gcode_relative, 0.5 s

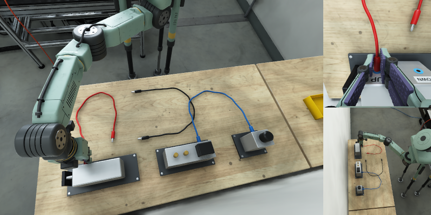R 798 -347 72, -1 0 -100, 0 100 0, 12. Camera 928 -151 675, -40 15 -90, 20 98 7

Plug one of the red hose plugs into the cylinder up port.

G91 G1 X-4.4 Y-0.1 Z-0.3 A0.0 B0.0 C0.0 S0.0
